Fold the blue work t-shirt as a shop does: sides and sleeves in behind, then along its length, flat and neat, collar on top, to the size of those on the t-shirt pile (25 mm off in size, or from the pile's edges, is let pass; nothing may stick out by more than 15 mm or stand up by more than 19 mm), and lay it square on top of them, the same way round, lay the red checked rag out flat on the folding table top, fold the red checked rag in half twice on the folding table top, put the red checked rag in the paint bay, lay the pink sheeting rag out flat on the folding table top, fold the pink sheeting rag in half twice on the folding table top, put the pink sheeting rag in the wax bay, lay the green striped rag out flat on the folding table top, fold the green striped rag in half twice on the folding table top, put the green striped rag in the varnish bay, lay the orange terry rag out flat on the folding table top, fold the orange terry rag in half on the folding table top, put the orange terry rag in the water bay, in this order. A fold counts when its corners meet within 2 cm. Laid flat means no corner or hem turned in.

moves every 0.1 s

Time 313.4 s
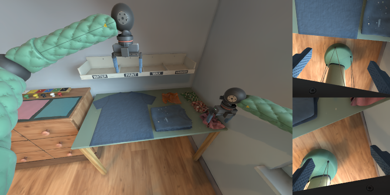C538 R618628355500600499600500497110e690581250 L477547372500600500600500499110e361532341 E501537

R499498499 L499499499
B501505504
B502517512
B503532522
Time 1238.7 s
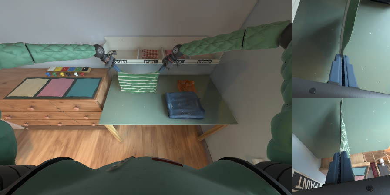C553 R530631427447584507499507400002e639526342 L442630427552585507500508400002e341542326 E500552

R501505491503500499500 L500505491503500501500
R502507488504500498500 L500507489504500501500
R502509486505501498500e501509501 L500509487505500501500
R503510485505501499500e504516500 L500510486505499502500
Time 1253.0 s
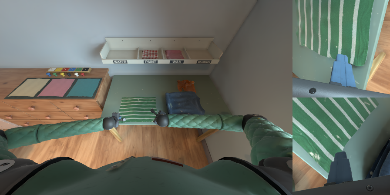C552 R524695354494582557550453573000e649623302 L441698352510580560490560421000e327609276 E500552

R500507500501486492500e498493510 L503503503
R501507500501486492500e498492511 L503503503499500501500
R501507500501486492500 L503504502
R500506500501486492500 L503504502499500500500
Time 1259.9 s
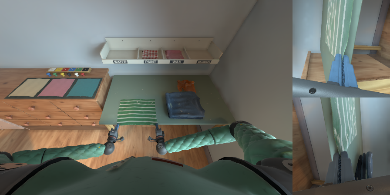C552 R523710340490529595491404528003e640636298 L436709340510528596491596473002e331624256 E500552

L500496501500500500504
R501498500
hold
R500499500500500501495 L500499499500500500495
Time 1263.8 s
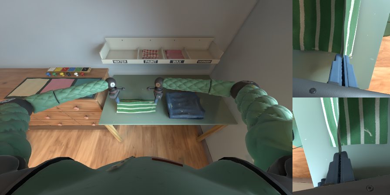C553 R521685383490597476492523597002e634594336 L434686383510597477491478403002e340598309 E500552

R500509517490500500500 L500508518490500500500
R500512516491500500500 L501510516490500500500
R500513515490500500500 L500511515490500501500
R499512514491500500500 L500511513491500501500e528508524
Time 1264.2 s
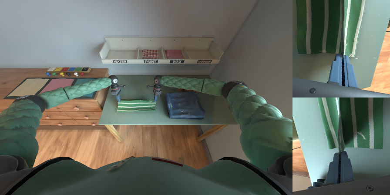C553 R521691390490592461492538592002e626598340 L434691390510592462491463408002e349602317 E500552

R500512513492500500500 L500512513492500500500
R501512512494500500500 L500511512494500500500
R500512510495500500500 L500511510495500501500
R501510509495500500500 L500509508496500501500
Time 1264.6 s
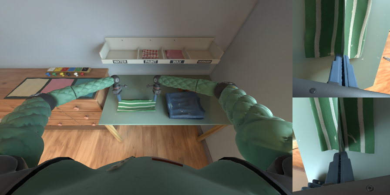C553 R520696395490587453492547588002e617602342 L434697395510588453491454412002e357605323 E500552

R500507506496500500500 L500506505496500500500
R501504504498500500500 L500504503497500500500
R500501501499500500500 L500501501
hold
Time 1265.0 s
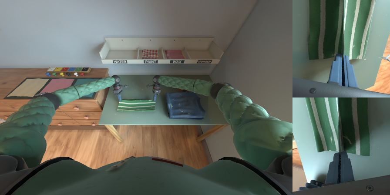C553 R520699397490586449492550586002e613604343 L434699396510586450491451413002e361606325 E500552

hold
hold
hold
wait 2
R500498500
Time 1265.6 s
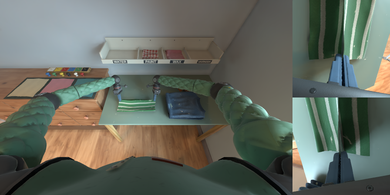C553 R520699397490586449492550586002e613604343 L434699397510586450491451413002e361606325 E500552

hold
R501498499
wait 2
R500500500499500500500 L501500501499500500500
R500502502498500500500 L500502503498500500500
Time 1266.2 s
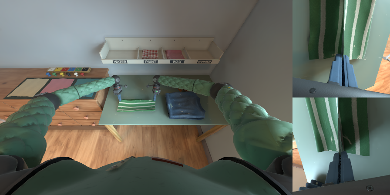C553 R520699398490585449492550586002e612604344 L433699397510586450491450414002e361607326 E500552

R501504505498500500500 L500503504498500500500
R501505506497500500500 L501504505497500500500
R500505504497500500500 L501505506497500500500
R501505504497500500500 L501505506497500501500
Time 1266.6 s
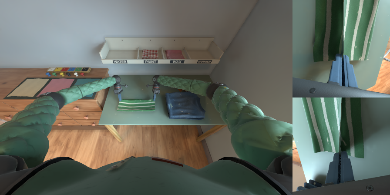C553 R520701400490583445492554584002e608606345 L434702400510583446491447416002e366608328 E500552

R502504504498500500500 L501504505498500501500
R501504503498500500500 L502503504498501500500
R500504503498500500500 L501503503498501500500
R500504504498500500500 L500503503498500500500
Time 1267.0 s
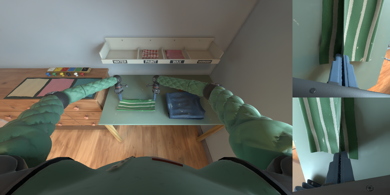C553 R520704402490581442492557582002e603608345 L434704402510582443490444418002e370609330 E500552

R501503503498500500500 L501503503498500500500
R500502502498500500500 L501503503498500500500
R501501502498500500500 L501501502498500501500
R501501501
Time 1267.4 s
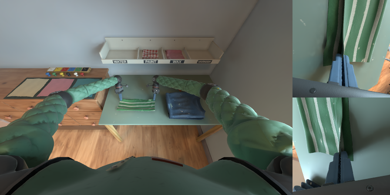C553 R520705404490579440492560580002e599609346 L433706404510580440491441420002e374611332 E500552

L501499499
hold
L501498499
hold
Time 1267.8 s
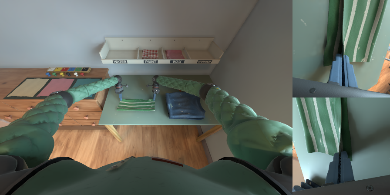C553 R520706404490579440492560580002e599609346 L434706404509580440491441420002e374611332 E500552

hold
L501497499
L501495500
L500494501
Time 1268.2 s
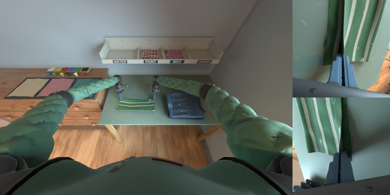C553 R520706404490579440492560580002e599609346 L434705404509580440491441420002e374610332 E500552

L500494501
L501495501
L501497501
L501500502
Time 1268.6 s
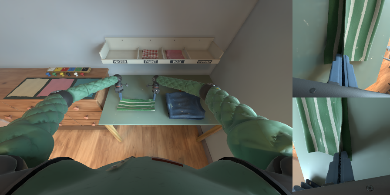C553 R520706404490579440492560580002e599609346 L433704405509580440491441420002e375610333 E500552

L501502502
L500502501
L500502499
hold
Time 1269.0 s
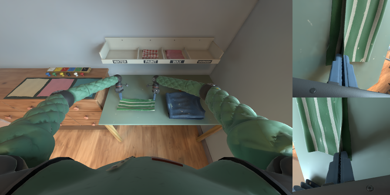C553 R520706404490579440492560580002e599609346 L433706406509580440491441420002e376610333 E500552

hold
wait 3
L500498499
hold
hold
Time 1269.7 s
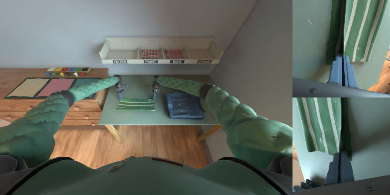C553 R520706404490579440492560580002e599609346 L433706406509580440491441420002e376611333 E500552

hold
R500498498e485501506 L500498499
R499498498 L499499500
R499498498500500500500
hold
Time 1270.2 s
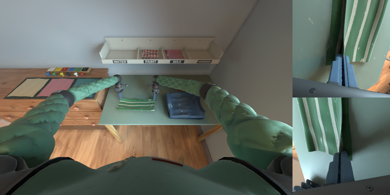C553 R519706404490579439492560580002e599608347 L433706406509580440491441420002e376611333 E500552

hold
hold
R501498499500500500514 L500497498500500500515
R501496500500500500512 L500496499500500500512
R500495500 L501495499
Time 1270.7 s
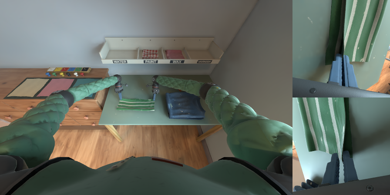C553 R519705404490579439492560580015e599608347 L432705406509580440491441420004e376610333 E500552

R501495500 L501495500500500500514
R501496501500500500504 L501495502
R501497503500500500506 L501496504
R501497506 L501497507
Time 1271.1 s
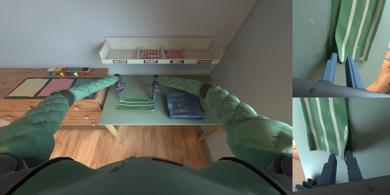C553 R519704405490579439492560579020e598608347 L433704407510580440491441420018e376610334 E500552

R501497509 L501497509500500500504e522499514
R501497511 L501497510
R501497511501500500506 L500497511501500500504
R501496512505500500500 L501495512505500500500
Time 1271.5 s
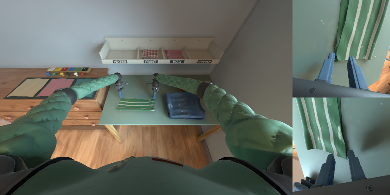C553 R519704410490579439492560580026e595607348 L433704412510580440491441420026e380609337 E500552

R500494511510500500504 L501493512509500501504
R501491511514500500500 L501490511513500501500
R502488510515500500500e510489502 L501488509516500500500
R504487505516500500500e516488501 L498487505516500500500
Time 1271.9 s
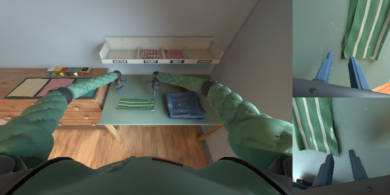C553 R519701415491589455492545589030e601603348 L433701417509589456491456410030e373605334 E500552

R507488500516500500500 L495488500515500500500
R511488496516500500500 L491487496516500500500
R512488493515500501500 L488487493516500499500
R512489491512500501500 L490489492512500499500e479493486
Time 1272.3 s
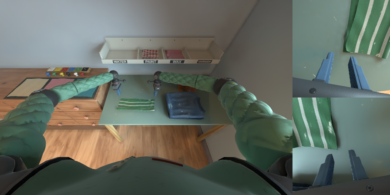C553 R523696414491597477492522597030e617597345 L429696416509597478491479403030e358602326 E500552

R509491491508500500500 L493492492508500500500
R506494495504500500500 L497495495505500500500
hold
hold
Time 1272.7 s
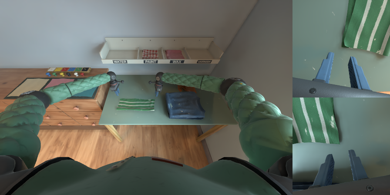C553 R525693412490598485491514599030e623595343 L427694415510599486490487401030e353599323 E500552

hold
R496500492502501499505 L505499492501499501505
R491502484503502498513 L510501484502499502514
R486505477503503498500 L514504476503498503500
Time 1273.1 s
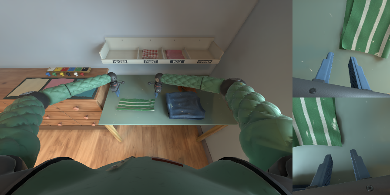C553 R523695409492599487493512599043e623596342 L429695411509599487491488401040e352600321 E500552

R483507475504503497509e490507502 L517506472505498503512
R483509475505503496500e488506504 L518508473505498504500
R485509478505504496509e488507503 L516509477505498504509
R490510484504504497500e489508502 L512510483504498503500
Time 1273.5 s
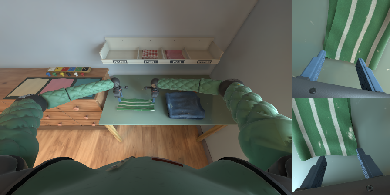C553 R516699400497600494499506600061e621597343 L436699401503600495495495400061e350602318 E500552

R494510489504503497503 L508510488504497503503
R497511493504502497500 L505510493504498503500
R499512496 L503511497502499502500
R501514498501501499500 L502513499
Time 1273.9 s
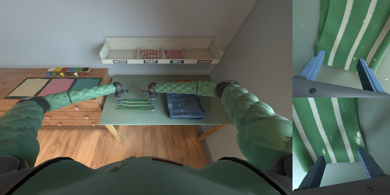C553 R514704396500600499502501600064e619600343 L438704398500600500498500400064e351605317 E500552

R501513500 L501513500
R500510499 L500511499
R500506499 L500506498
R501504499 L501503498
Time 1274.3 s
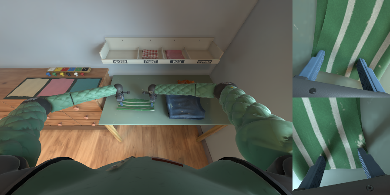C553 R514709397501600500503500600064e617603342 L438709398500600500498500400064e352607317 E500552

R501504499 L501502499
L501503499
R501504498
hold
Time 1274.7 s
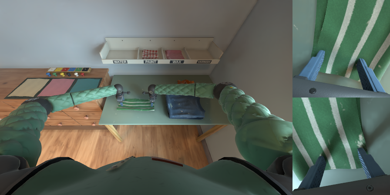C552 R514709398501600500503500600064e617603343 L438710399499600500498500400064e353608318 E500552

hold
R502504500500499501500 L501503497500499500500
R503504502500497501500 L502503495500497500500
R504504505500495500500 L503503492499495500500
R504504507500494500500 L504503490499494500500
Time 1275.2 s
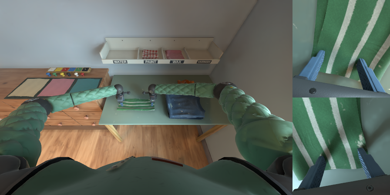C552 R514709399501600500499500600064e617603344 L438710398499600501503501400064e352608317 E500552

R504504507500494500500 L504502489499494500500
R505504506500493500500 L504502489499494500500
R504504507500493500500 L504502490500493500500
R504504508500494500500 L504502490500493500500
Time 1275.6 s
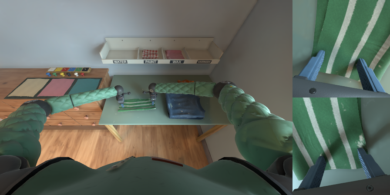C552 R515709402501600500489500599064e616602345 L440709395499600501512501401064e352609316 E500552

R504504507500494500500 L505502489499494500500
R504504507500493500500 L505502489499493500500e504503502
R503504507500493500500 L506502489499493500500
R503504507500493500500 L506502490499494500500
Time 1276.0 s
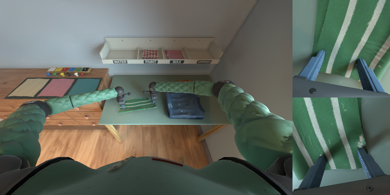C552 R516709405501600500479500598064e615601346 L441710391499600500522501402064e351609315 E500552

R503504507500493500500 L506502489500494500500
R503504506500494500500e490500505 L505502489500493500500
R502504504500495500500 L504502490499494500500
R502504503500496500500 L505502492499496500500
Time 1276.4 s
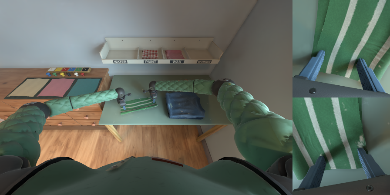C552 R516709408501600500471500596064e613599347 L443709387499600500531501405064e351611313 E500552

R502504501
hold
hold
R502504501500498500500 L503502495500498500500
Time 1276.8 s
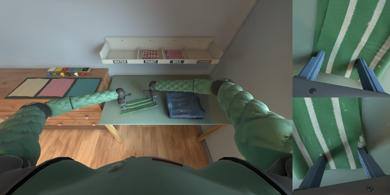C552 R516709409501600500469500595064e613599347 L444709387499600500532501405064e351611313 E500552

R502504503500496500500 L504502493500497500500
R502504504500495500500 L505503491499495500500
R502504506500493500500 L506503489499493500500
R502504507500492500500 L507503488500492500500
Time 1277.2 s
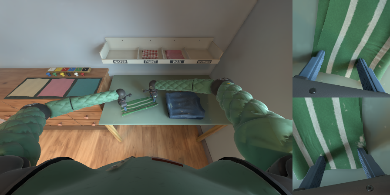C552 R517709411501600500462500592064e612599348 L445709384499600500539501408064e351612312 E500552

R501504506500493500500 L508503487500493500500
R501504506500493500500 L509503487499493500500
R501504506500492500500 L508503488499492500500
R501504506500492500500 L509503488500492500500
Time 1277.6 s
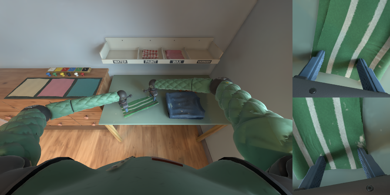C552 R516709414501600500452500588064e610598349 L448709380499600500550501413064e351614310 E500552

R500504506500492500500 L509503488500493500500
R500504506500492500500 L510503488499493500500
R500504506500493500500 L509502488499492500500
R500503506500493500500 L509502488500492500500
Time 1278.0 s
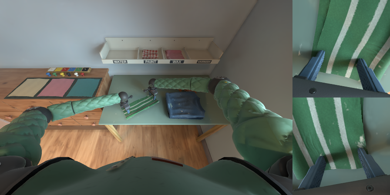C552 R516709416501600500442500582064e608598350 L452709376499600500559501419064e352616309 E500552

R500503505500492500500 L509502488500492500500
R499503504500492500500 L510502488499493499500
R499503504500493500500 L510502488500493500500
R499503504500493500500 L511502488500493500500
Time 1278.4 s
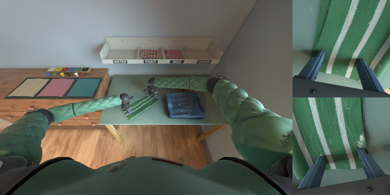C552 R515709419501600500434500575064e606598351 L455709371499600501567501426064e352619308 E500552

R499503504500492500500 L511502489499493500500
R498504504500492500500e486502504 L510502490499492500500
R498504503500493500500 L510502489500492500500
R498504502499493500500 L510502489500493500500e507506501
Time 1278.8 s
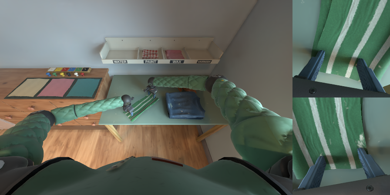C552 R514709421501600501426500567064e604596352 L459709367499600500575501434064e354622307 E500552

R498504502499492500500 L510502490500493500500
R497504502500492500500 L510502490499493500500
R497504502500493500500 L511502490499493500500
R497504501500493500500 L511503490500493500500
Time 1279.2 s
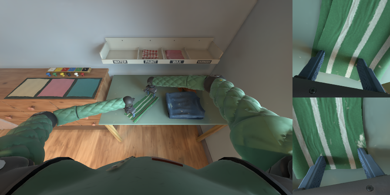C552 R513709422501600500419500559064e602597353 L463710364499600500581501442064e356624306 E500552

R497504501500493500500 L511503491500493499500
R497504501500493500500 L512503491500493499500
R497503501500493500500 L512503491500493500500
R498503501500493500500 L512503490499493500500
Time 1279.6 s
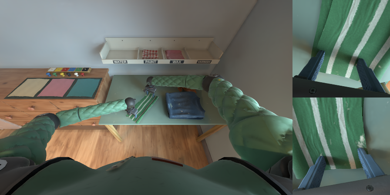C552 R511709423501600501414500551064e600597354 L468710361499600501587501451064e358627305 E500552

R498503501500493500500 L511503490499494500500
R497503501500493500500 L512503491500494500500
R496503500499494500500 L512503491500494500500
R496503499499494500500 L512503491499494500500
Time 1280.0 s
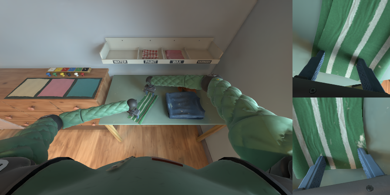C552 R510709424501600500409501542064e598597354 L472710358499600500591501459064e361630305 E500552

R496504499500493500500 L511503491499493499500
R496504499500493500500 L511503491500493499500
R496504498500493500500 L512502491500494500500
R496504498500494500500 L512503491500494500500e510507503
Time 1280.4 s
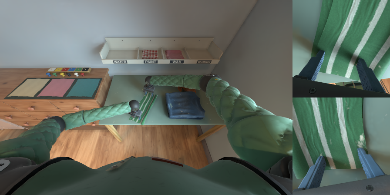C552 R508709425501600501406500533064e596597355 L477710355499600500595501468064e364634304 E500552

R496504498499494500500 L512503491500494500500
R496504498499493500500 L512503492499494500500
R496504497500493500500e487503502 L512503492499493499500
R495504497500493500500 L512503491500493499500
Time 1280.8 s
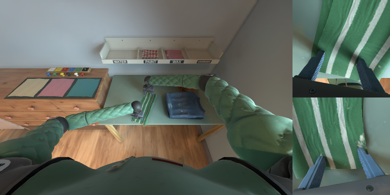C552 R506709425501600501403500524064e594596355 L481710352500600500597500477064e367636304 E500552

R494503497500494500500 L512503491500494500500
R495503496499494500500 L513503492500494500500
R496503496499493500500 L512503493500494499500
R496503495500493500500 L512503493499493499500
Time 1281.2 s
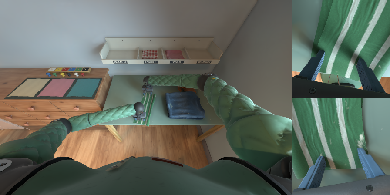C552 R504709424501600500401500515064e593596356 L486710350500600500599501486064e370640303 E500552

R495503495500493500500 L513503492499493500500
R495503495500494500500 L513503492500494500500
R495503495500494500500 L513503492500494499500
R495503495499493500500 L512503492500494499500
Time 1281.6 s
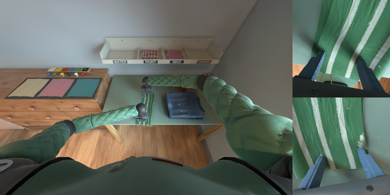C552 R501709423500600501400500506064e591596356 L491710347499600500600500496064e374643302 E500552

R495503495499493500500 L513504492500493500500
R495504494500493500500 L514504493500493500500
R495504494500494500500 L513504493500494499500
R496504494499495500500 L510504494499495499500
